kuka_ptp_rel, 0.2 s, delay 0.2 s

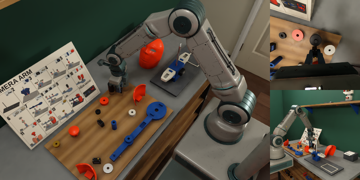R joints -6 36 8 104 -8 41 -1, 556 110 72, 0 0 -100, 33 -94 0, 15. Torso joints 501. Base. Camera 50 613 946, 39 -49 -78, -78 -63 0

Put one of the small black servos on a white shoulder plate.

PTP_REL {A1 0.00, A2 -0.13, A3 0.01, A4 0.05, A5 0.02, A6 0.06, A7 -0.01}
GRIP(0.3)
